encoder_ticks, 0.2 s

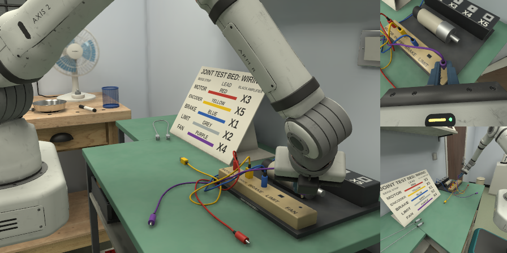R joints 42 46 96 58 55 -133, 590 -271 92, 48 51 -72, 74 -68 1, 12. Torso joints 543. Base. Camera 124 -710 372, 43 87 -26, 90 -44 1
2528,2573,3143,2713,2672,538,12,543,0,0,2048

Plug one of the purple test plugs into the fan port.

2528,2584,3140,2717,2668,536,0,543,0,0,2048
